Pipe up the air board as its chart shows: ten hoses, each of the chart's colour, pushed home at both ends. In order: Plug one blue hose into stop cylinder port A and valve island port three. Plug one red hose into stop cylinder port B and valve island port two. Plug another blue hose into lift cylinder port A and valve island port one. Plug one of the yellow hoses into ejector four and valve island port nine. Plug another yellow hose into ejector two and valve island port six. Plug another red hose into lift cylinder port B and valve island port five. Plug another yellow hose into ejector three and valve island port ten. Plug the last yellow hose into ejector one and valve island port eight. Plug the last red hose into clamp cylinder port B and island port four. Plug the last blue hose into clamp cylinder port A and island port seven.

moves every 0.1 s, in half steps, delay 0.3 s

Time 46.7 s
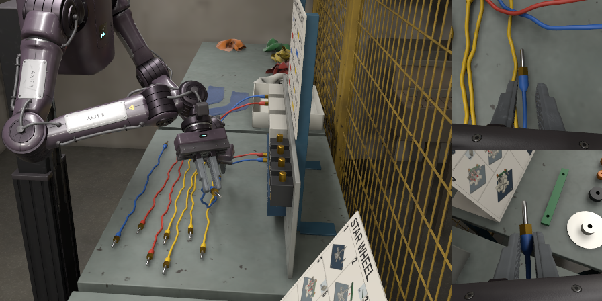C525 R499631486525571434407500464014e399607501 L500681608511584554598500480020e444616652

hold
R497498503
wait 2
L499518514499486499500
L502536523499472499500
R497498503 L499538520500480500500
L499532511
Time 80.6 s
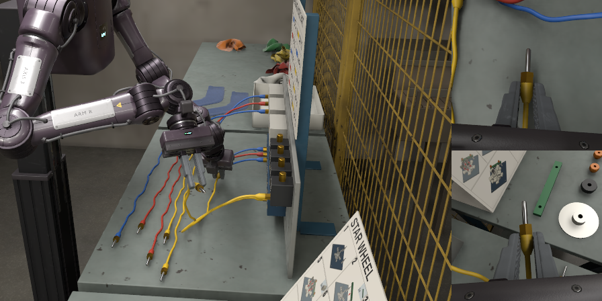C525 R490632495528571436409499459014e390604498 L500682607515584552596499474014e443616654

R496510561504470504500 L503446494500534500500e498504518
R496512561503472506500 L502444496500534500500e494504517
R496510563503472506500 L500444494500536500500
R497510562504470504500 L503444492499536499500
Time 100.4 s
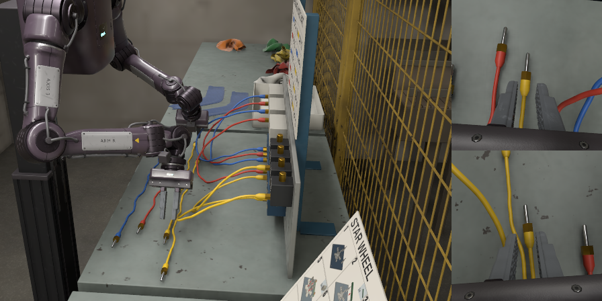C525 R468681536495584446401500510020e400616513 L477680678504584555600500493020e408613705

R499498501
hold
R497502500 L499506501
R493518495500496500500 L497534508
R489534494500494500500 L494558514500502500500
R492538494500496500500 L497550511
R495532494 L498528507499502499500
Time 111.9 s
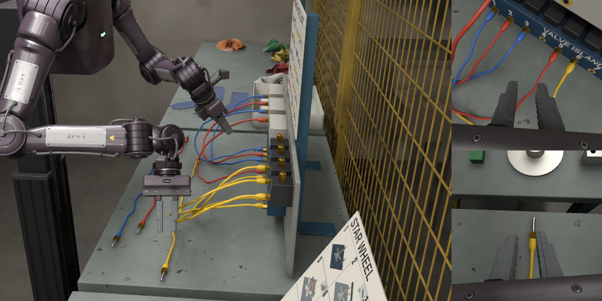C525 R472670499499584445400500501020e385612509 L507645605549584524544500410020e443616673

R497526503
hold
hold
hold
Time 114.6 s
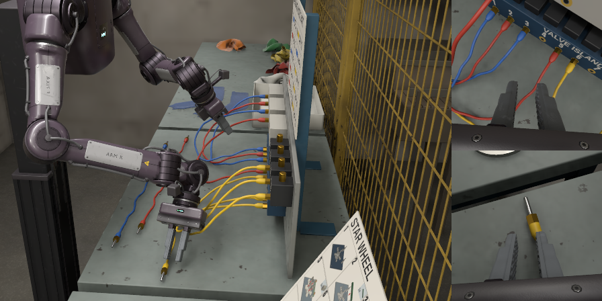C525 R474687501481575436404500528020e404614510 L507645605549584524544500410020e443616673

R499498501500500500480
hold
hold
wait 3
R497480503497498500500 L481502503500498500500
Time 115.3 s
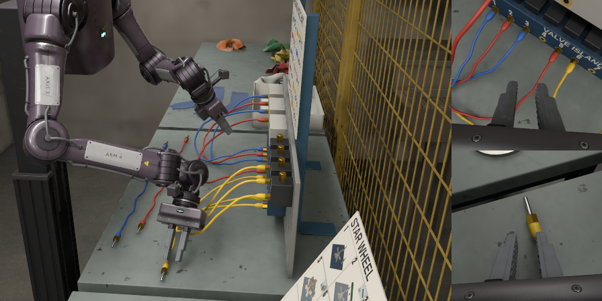C525 R474687500481575437404500528012e403614510 L507645605549584524544500410020e443616673

R498448504497494500500 L454510506500494500500
R501420504500486500500 L440518508500486500500
R504402504499476501500e471486483 L443522509500474500500
R503394503496468501500e470482479 L451528509500466500500e491508487
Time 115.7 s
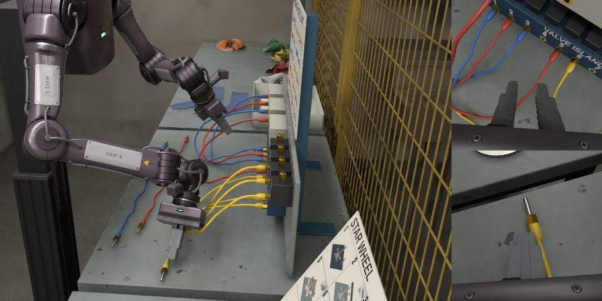C525 R474684501482574436404500527000e402613508 L504646606548584525545500411020e442616674

R504394502496466498500e467480476 L456536508500464500500
R504394502497464500500 L456540508500462500500
R504392502496464501500 L459540508500462500500
R501392501496466501500 L461540508499464501500
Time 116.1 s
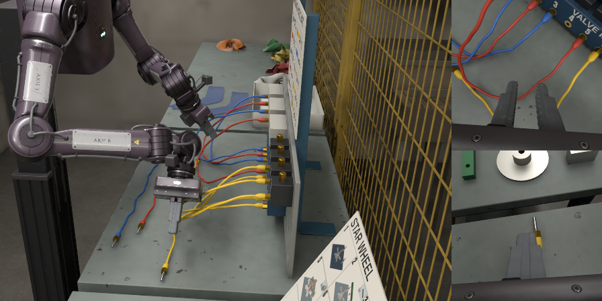C525 R475663501496574433400501507000e394609503 L492652607542584534563500422020e440618673

R500392500496466501500 L463542507497464500500
R493396493496468498500 L464546508499464499500
R485400484497474500500e456514535 L466548507500464500500
R473438470497484500500e449512539 L467546505500462500500
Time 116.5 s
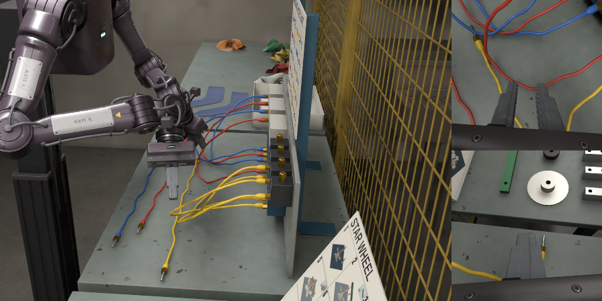C525 R476639501514572432402500480000e386606501 L484661608531584545583500444020e438619669

R461500454497494500500e434480514 L467546505500462500500
R461536451 L469544504500472500500
R468538462 L473544503500486500500
R480526478 L481534503
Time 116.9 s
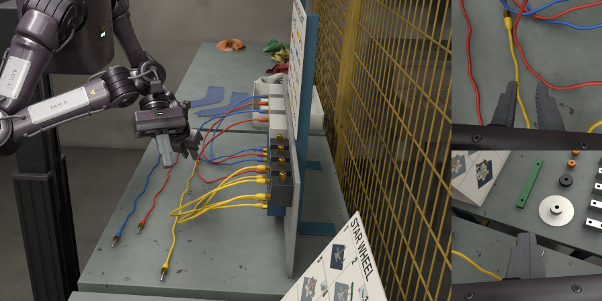C525 R472623496526571435407501464000e372606508 L476672610517584552595500470020e435621665

R490510492 L493514504
L498502504
R498498504
hold
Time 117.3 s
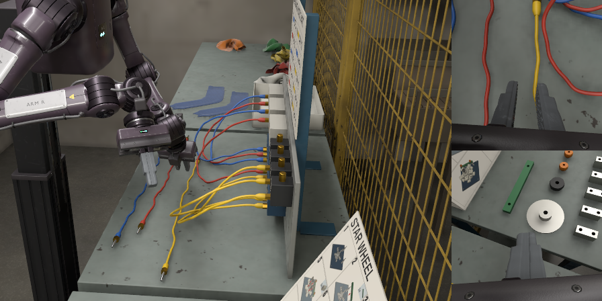C525 R466631488526571434407500464000e365599505 L472680610511584554598500480020e433621664

hold
hold
R496500501
R496500501
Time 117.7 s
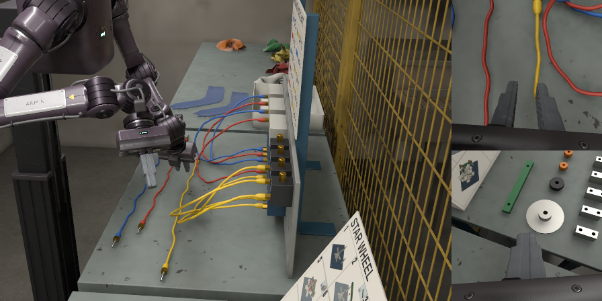C525 R466631488526571434407500464000e365599505 L472681610511584554598500479020e433621664

hold
hold
R501524518500502500520
R503552533503506500500
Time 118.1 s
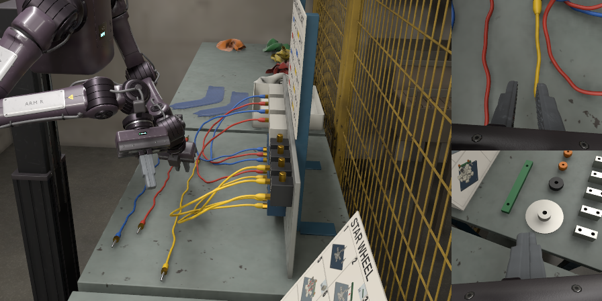C525 R466631488525571434407500464000e365599504 L472681610511584554598500479020e433621664

R501568528508518500500
R499576523514528501500
R496578522515532502500
R495580521515532502500
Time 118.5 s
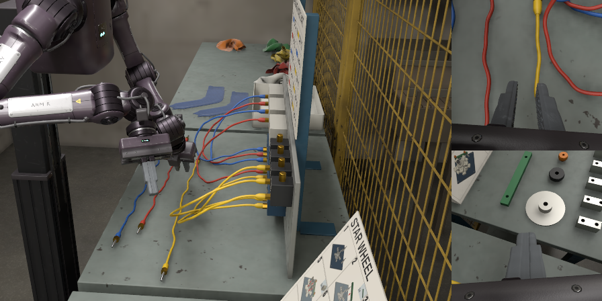C525 R466641492521573435404501471000e371596498 L472681610511584554598500479020e433621664

R495582518515532502500
R495582518515532502500
R496582517513524502500
R499580514508512500500
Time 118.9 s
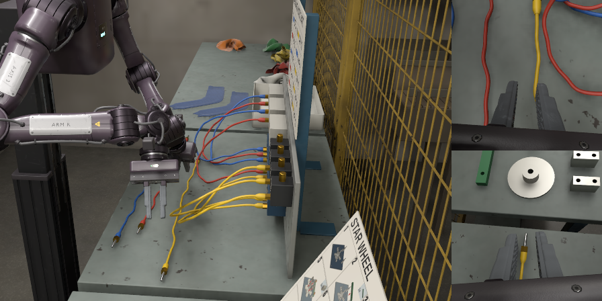C525 R466660496503580441400501496020e378606505 L472681610511584554598500479020e433621664

R499568511
R498550507
R497526506499500499500
hold
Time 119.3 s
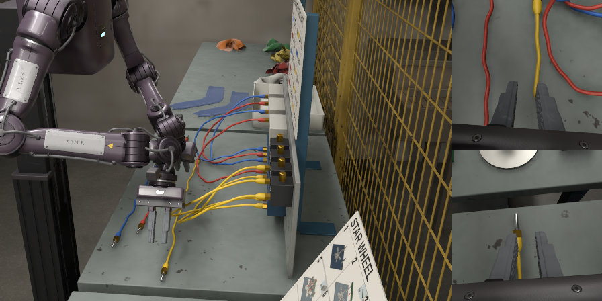C525 R466677499495584446400499508020e383610508 L472681610511584554598500479020e433621664

hold
hold
R499498501
R501498501
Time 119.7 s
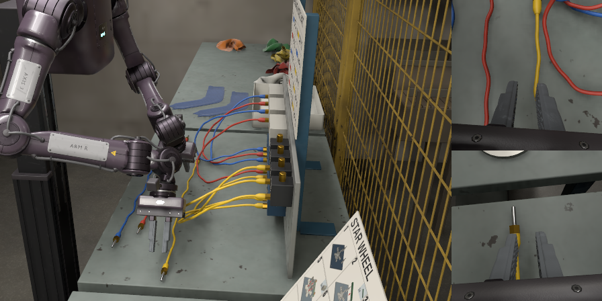C525 R466681500496584446400500508020e384610507 L472681610511584554598500479020e433621664

hold
R500498503
hold
hold
R513516496
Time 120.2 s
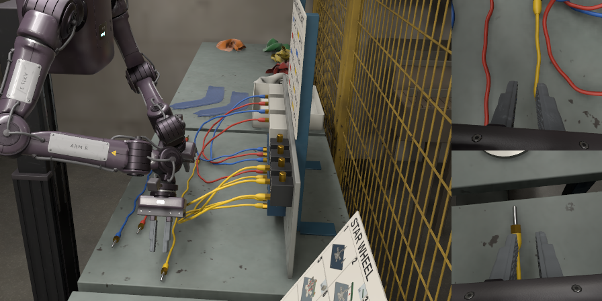C525 R466681500496584446400500508020e385610507 L472681610511584554598500479020e433621664

R526536493500502500500
R519538491
R506532495
R497524497
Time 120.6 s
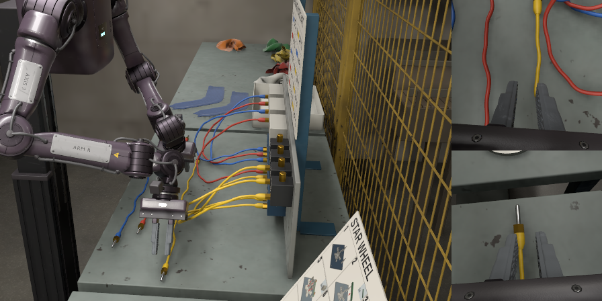C525 R469685499495584446400500508020e389611507 L471681610511584554598500479020e433621664

R494518497
R496508498
hold
hold
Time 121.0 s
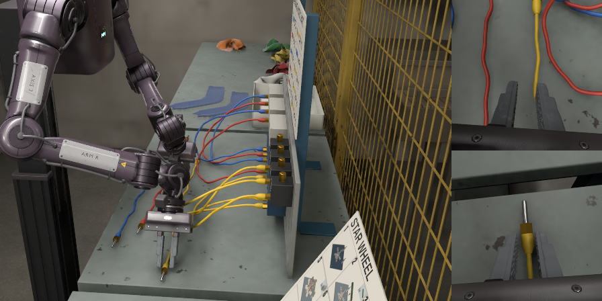C525 R470691497495584446400500509020e391612507 L472680610511584554598500479020e433621664

R497504500500500500480
hold
hold
hold
hold
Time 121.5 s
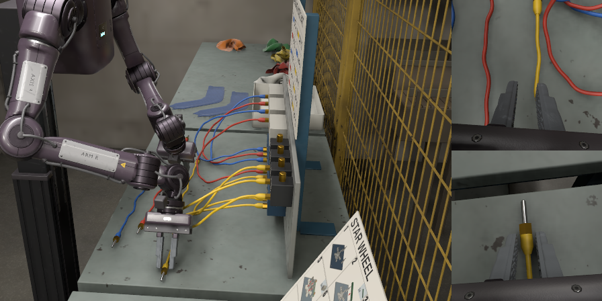C525 R470691497495584446400500509020e391612507 L472681610511584554598500479020e433621664

hold
R500498500
R500470503500498500500
R500432506497494500500
R498404507493484498500
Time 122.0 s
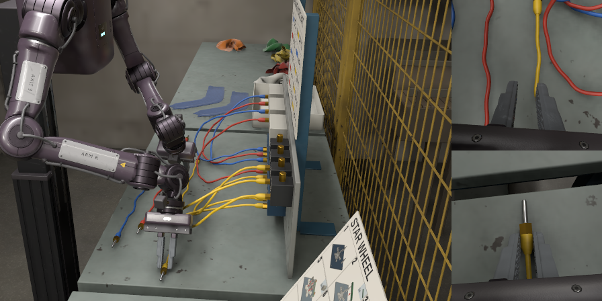C525 R470691497495584446400500509014e391612507 L472681610511584554598500479020e433621664

R498390507489476499500
R499386501486472499500e477470472
R499388496486472499500
R496388490486472499500
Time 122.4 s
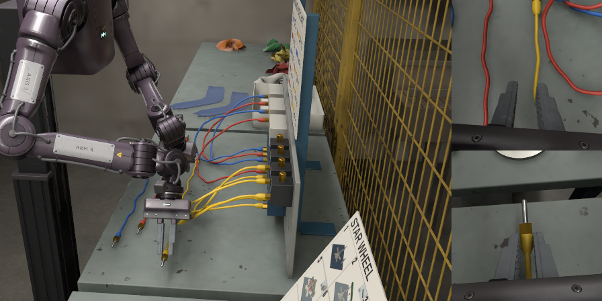C525 R471675498501582443400501500014e385607503 L472681610511584554598500479020e433621664

R491390484486472499500
R484396474486474496500
R480408466487476498500
R482428468492486500500
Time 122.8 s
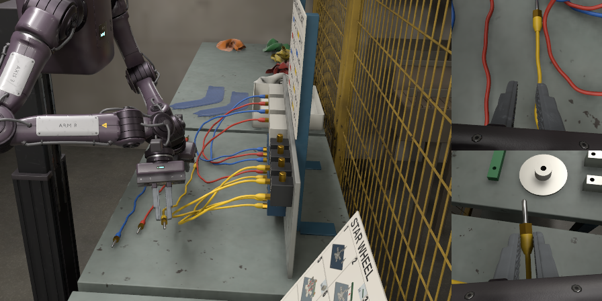C525 R470651496515576437403501477014e377600499 L472681610511584554598500479020e433621664

R486450475
R491474487497500500500
hold
R499498501
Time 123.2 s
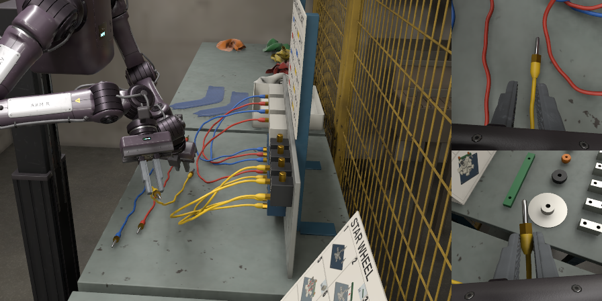C525 R467633489525571435407500464014e366598503 L471680610511584554598500479020e433621664

hold
hold
hold
R496498504
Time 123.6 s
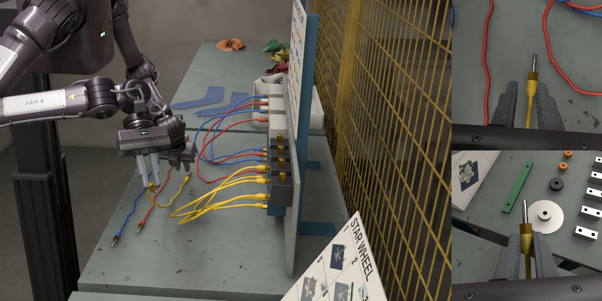C525 R466631488525571434407500464014e365598503 L472681610511584554598500479020e433621664

L497500503
R497498503
hold
hold
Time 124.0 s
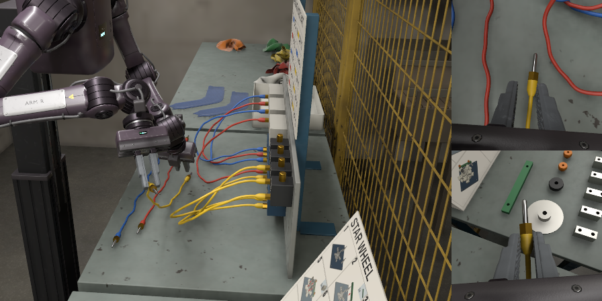C525 R466631488525571434407500464014e365597503 L472681610511584554598500479020e433621664

L508518506500504500500
L517536509500508500500
L514538509
L505532509
L500526508
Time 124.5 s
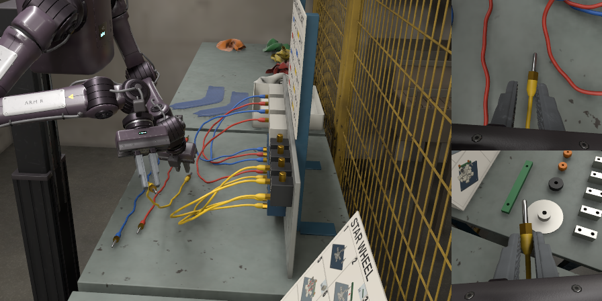C525 R466631488525571434407500464014e365597503 L473684611512584554597500477020e433621664

L498520507
L498510504
hold
L497502503497502500480
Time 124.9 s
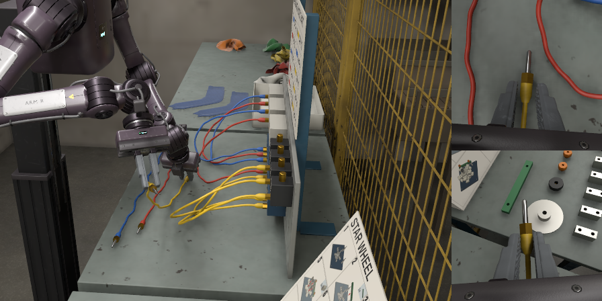C525 R466631488525571434407500464014e365597503 L474691612513584553597500476020e433621663

hold
L497502503500500500500
hold
hold
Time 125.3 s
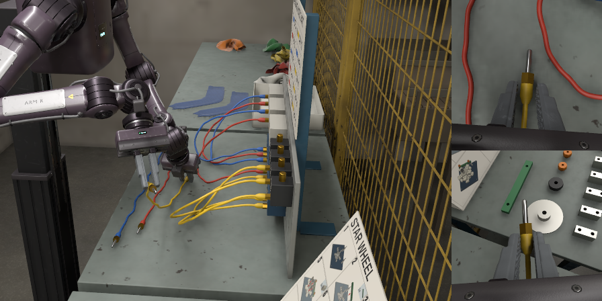C525 R466631488525571434407500464014e365597503 L474691612514584552597500475020e432622664

hold
R501500499500498500500 L499486501
R508504490 L499458499499504499500
R515508508503492500500 L500434494497512497500
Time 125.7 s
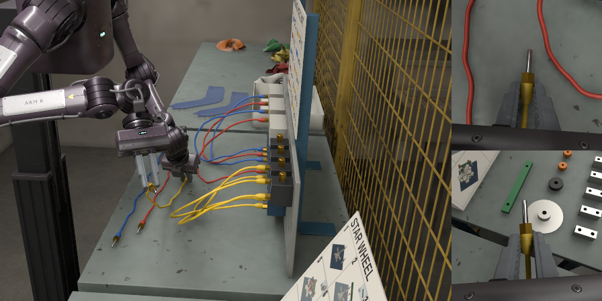C525 R466631488525571434407500464014e365597503 L474691612513584553597500476014e433622663

R522510548506480500500 L499426493496524498500
R525512575507472502500 L500424492494532497500
R526510582507470502500 L502426493495534494500
R523512582507470502500 L502428490495534494500
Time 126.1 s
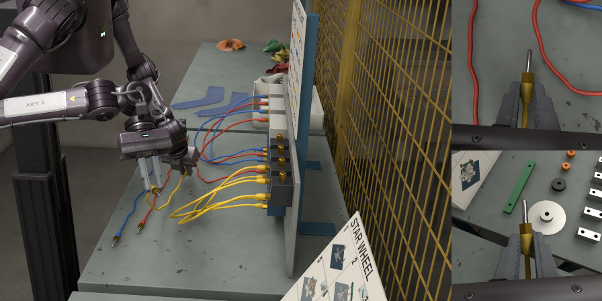C525 R469633489528572437409500459014e366598503 L475681611518585550595498469014e434621669

R523512582508470500500e518512499 L505428485494534497500e506496519
R524512580508470500500 L511438471494534497500e506498503
R526512582507470502500 L521456454493534495500
R529512579507470502500 L530474438492534494500
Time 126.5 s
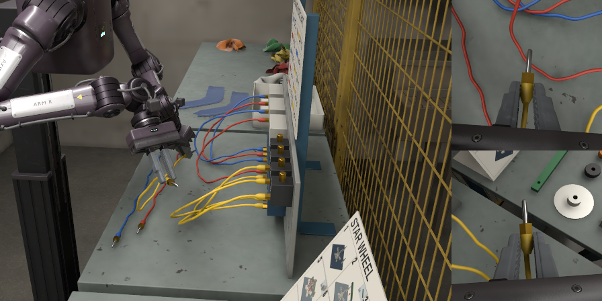C525 R475635507540575448420501440014e371599501 L475664608533586539583493445014e436619675

R533512578510470502500 L534490434493534495500
R536510578510470502500 L537502434493534495500
R539510575507470502500 L541510438492534494500
R545510573507470502500 L548518446492536494500
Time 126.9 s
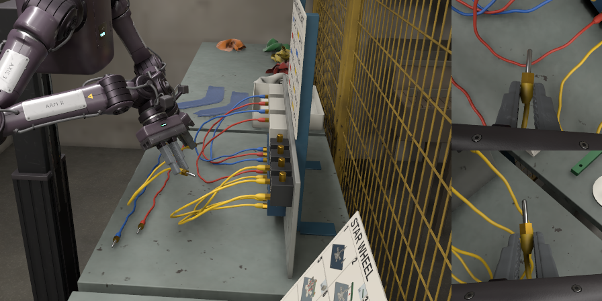C525 R481638524550578463436504423014e378604502 L481656597545586524565487425014e440618671

R549510569508470500500 L553526457493536495500
R552510566508470500500 L557532467492534497500
R554510562507470502500 L558536474490534495500
R557508557507470502500e553544582 L556540479490536495500
